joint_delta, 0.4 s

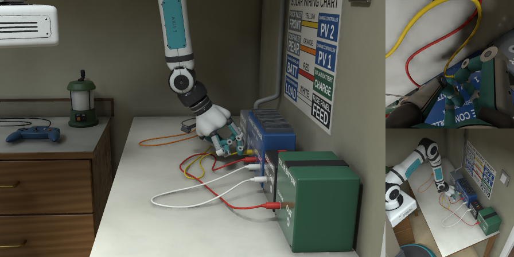R joints 0 67 105 31 -28 -6, 625 -56 45, 52 -24 -82, 75 -35 57, 26, tips 0 28 100, 26 -8 108, 10 15 148, -10 14 147, -25 -8 109. Torso joints 880. Base. Camera -28 -1052 456, 45 85 -28, 89 -46 0

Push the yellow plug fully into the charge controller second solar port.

R500501495502499499505t500500500i500500500m500504499r501505500l501500500 B500500500
